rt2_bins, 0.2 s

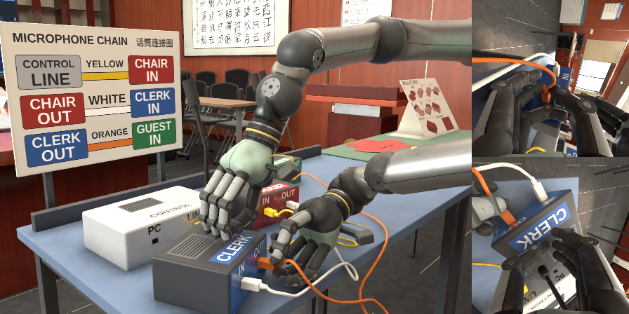R 814 -39 876, 46 19 -87, 79 37 49, 3, tips 0 -10 144, 23 10 147, 0 10 147, -23 10 147. L 736 0 829, 84 43 -31, 28 14 95, 5, tips 0 6 143, 23 -23 147, 0 -17 147, -23 19 112. Base. Camera 977 560 1135, -28 -93 -22, -96 29 0

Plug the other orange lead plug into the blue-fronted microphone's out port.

0 128 128 128 128 128 128 218 128 128 128 128 128 128 128 128 128 128 128 128 129 127 128 128 128 128 255 128 126 127 128 128 128 128 124 129 128 128 128 128 128 128
